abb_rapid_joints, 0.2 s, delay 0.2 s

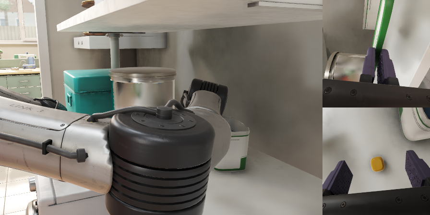R joints 78 54 -80 101 -84 56 -21, 576 -214 93, 28 55 -79, 89 -46 0, 94. L joints 63 19 -102 137 -27 -99 -5, 384 -33 93, 93 -35 -11, -10 4 -99, 9. Torso joints 361. Base. Camera 129 -756 340, 53 82 -21, 84 -55 0
T_ROB_R: MoveAbsJ [78.0,54.4,-79.6,101.0,-84.2,56.0,-20.7], vmax, fine, tool0;
T_ROB_R: g_MoveTo 94.0;
T_ROB_L: MoveAbsJ [62.7,18.6,-101.7,137.0,-27.1,-99.1,-4.7], vmax, fine, tool0;
T_ROB_L: g_MoveTo 8.7;
Set_torso [360.8];
Set_base [0.0,0.0,0.0];

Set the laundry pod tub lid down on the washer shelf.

T_ROB_R: MoveAbsJ [81.5,48.7,-84.3,99.3,-89.9,66.1,-14.1], vmax, fine, tool0;
T_ROB_L: MoveAbsJ [62.2,18.4,-102.2,137.6,-28.0,-100.1,-5.1], vmax, fine, tool0;
T_ROB_L: g_MoveTo 0.1;
Set_base [0.0,0.1,0.0];
